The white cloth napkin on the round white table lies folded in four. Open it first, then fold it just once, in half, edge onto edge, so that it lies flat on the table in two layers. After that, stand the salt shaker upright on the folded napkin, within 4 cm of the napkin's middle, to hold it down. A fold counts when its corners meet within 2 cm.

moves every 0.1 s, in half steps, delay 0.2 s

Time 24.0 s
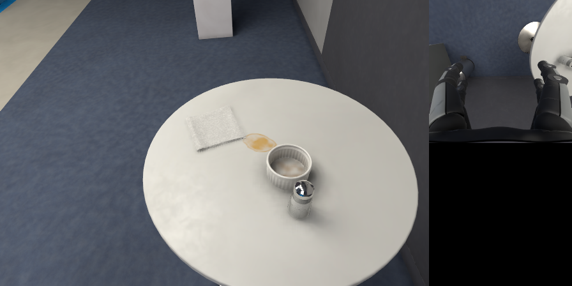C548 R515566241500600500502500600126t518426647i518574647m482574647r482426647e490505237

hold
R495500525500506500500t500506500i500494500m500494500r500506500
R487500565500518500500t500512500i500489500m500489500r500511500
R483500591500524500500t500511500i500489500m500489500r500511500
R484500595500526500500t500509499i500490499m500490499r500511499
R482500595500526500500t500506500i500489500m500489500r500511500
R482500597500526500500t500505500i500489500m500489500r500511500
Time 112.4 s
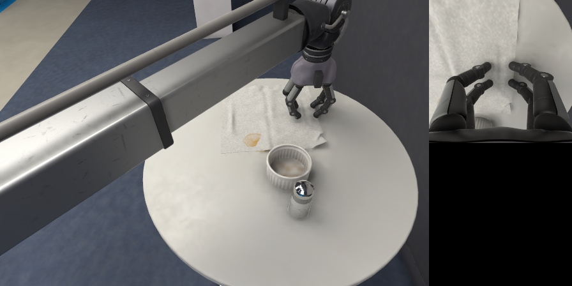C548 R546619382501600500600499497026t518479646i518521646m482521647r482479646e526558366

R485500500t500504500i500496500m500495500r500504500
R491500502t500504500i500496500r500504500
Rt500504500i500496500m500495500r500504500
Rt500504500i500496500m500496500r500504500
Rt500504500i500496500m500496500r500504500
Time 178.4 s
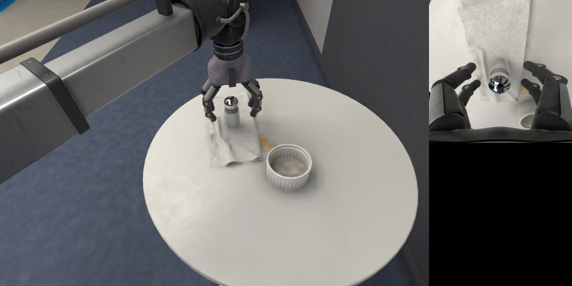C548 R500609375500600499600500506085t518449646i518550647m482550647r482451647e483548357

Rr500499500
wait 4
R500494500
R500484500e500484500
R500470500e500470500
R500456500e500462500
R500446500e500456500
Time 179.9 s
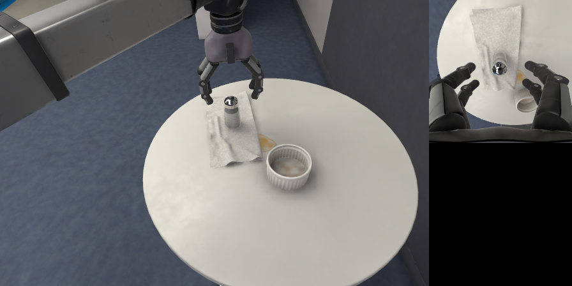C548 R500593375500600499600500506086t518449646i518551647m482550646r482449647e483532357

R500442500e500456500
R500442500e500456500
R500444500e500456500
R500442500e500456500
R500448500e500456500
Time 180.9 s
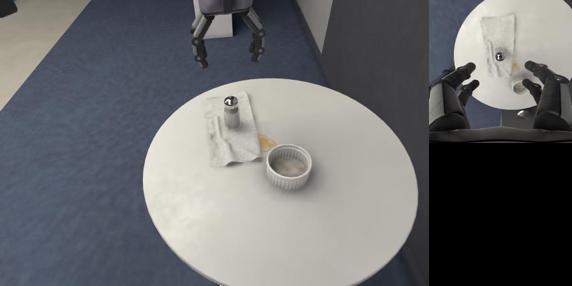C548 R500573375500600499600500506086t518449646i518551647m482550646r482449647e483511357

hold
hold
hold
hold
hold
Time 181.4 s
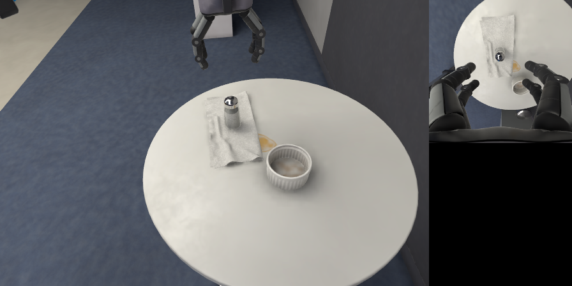C548 R500573375500600499600500506086t518449646i518551647m482550646r482449647e483511357

hold
hold
hold
hold
hold
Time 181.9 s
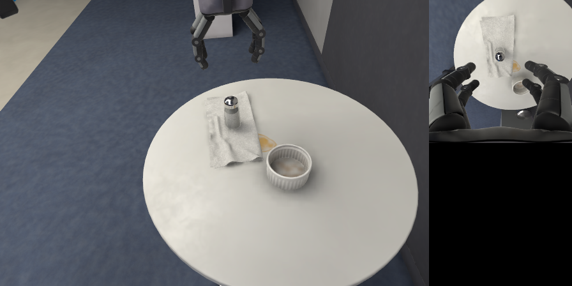C548 R500573375500600499600500506086t518449646i518551647m482550646r482449647e483511357

done
